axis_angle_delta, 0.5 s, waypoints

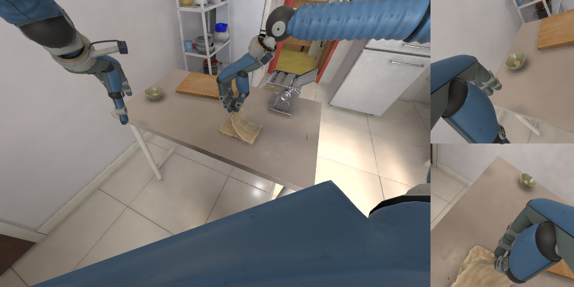R 613 -288 113, -11 -9 -99, 73 67 -14, 0, tips 27 66 196, 36 90 199, 7 87 197, -22 86 194. L 697 136 167, 0 0 -100, -100 0 0, 154, tips 26 17 196, 37 -167 198, 7 -168 200, -22 -169 194. Camera 94 -28 520, 63 -21 -75, -32 -95 0

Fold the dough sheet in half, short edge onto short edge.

right position: 2.3 2.0 -4.6; rotation: -0.76 0.65 0.02 2.9; thumb: 0.2 1.6 -0.6; index: 0.0 -1.2 -0.4; middle: 0.0 -0.1 -0.1; ring: 0.0 0.1 0.0
left position: 0.0 0.0 0.0; rotation: -0.99 0.10 -0.13 0.1
